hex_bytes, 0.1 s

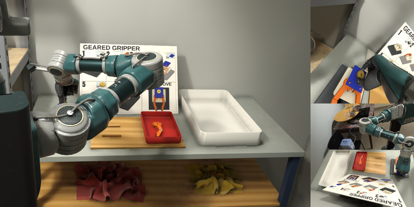R -316 572 1239, 0 100 1, -4 -1 100, 11, tips 17 30 124, 16 66 125, 7 45 63, -10 42 56, -22 42 51. Base. Camera 656, 3 41 91, 100 -7 0

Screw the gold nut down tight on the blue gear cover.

7F88047F980080080AFFF800800800800800800800800800800800800800800800800800800
